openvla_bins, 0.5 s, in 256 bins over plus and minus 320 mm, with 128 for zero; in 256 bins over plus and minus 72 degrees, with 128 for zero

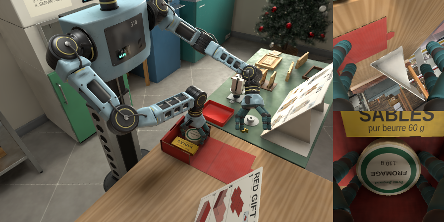R 127 110 998, 6 76 65, -82 -33 47, 76, tips 19 -46 131, 19 46 131, -19 46 131, -19 -46 131. L 352 65 896, -3 99 -12, 69 -6 -72, 98, tips 18 58 131, 19 -57 131, -19 -57 131, -19 57 131. Base. Camera 1578, -6 -76 -65

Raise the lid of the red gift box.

125 104 106 128 127 128 206 128 126 128 128 130 128 128 130 128 128 126 128 128 133 132 128 128 128 224 128 128 128 128 128 128 128 128 128 128 128 128 128 128 128
